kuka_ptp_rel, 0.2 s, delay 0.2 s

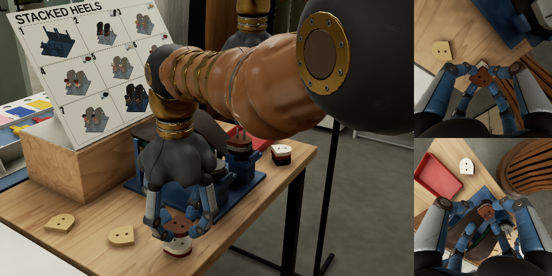R joints 12 -17 -3 110 -1 -93 -98, 403 -293 176, 0 -1 -100, 3 100 -1, 64, tips 0 -42 179, 42 0 179, 0 42 179, -42 0 179. L joints -31 -4 -5 83 0 -79 121, 404 0 63, -1 0 -100, -9 -100 0, 44, tips 0 31 179, 31 0 179, 1 -33 178, -31 0 178. Torso joints 802. Camera 59 504 529, 45 -78 -44, -87 -49 -1

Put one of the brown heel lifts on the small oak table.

R: PTP_REL {A1 -0.36, A2 0.19, A3 -0.46, A4 -1.97, A5 -0.12, A6 1.77, A7 0.84}
R: GRIP(64.5)
L: PTP_REL {A1 0.06, A2 0.36, A3 -0.01, A4 -1.40, A5 0.03, A6 1.05, A7 -0.05}
L: GRIP(29.8)
